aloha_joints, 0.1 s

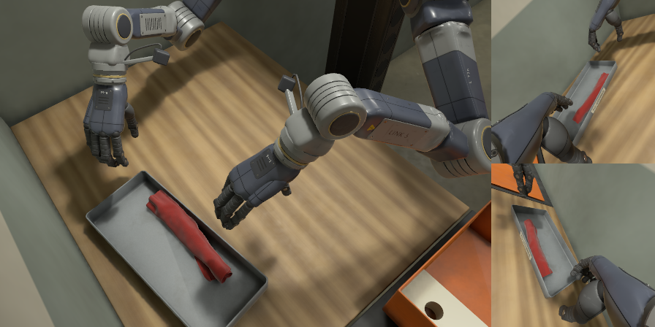R joints 15 56 -33 75 38 -85 -8, 620 -101 953, 0 1 -100, 84 54 0, 60, tips 15 9 125, 21 84 126, 4 84 126, -13 85 122, -27 87 109. L joints 46 64 -58 94 59 -84 3, 550 192 983, 0 0 -100, -87 49 0, 96, tips 15 12 123, 21 -106 124, 4 -106 126, -13 -106 122, -28 -103 103. Torso joints 553. Base. Camera 792 438 1574, -40 -43 -81, -69 72 -5
[0.800, 1.109, -1.008, 1.646, 1.036, -1.461, 0.056, 1.00, 0.015, 0.012, 0.123, 0.021, -0.106, 0.124, 0.004, -0.106, 0.126, -0.013, -0.106, 0.122, -0.028, -0.103, 0.103, 0.267, 0.971, -0.578, 1.311, 0.668, -1.481, -0.146, 0.63, 0.015, 0.009, 0.125, 0.021, 0.084, 0.126, 0.004, 0.084, 0.126, -0.013, 0.085, 0.122, -0.027, 0.087, 0.109, 0.553, 0.000, 0.000, 0.000]

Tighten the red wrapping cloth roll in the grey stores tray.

done
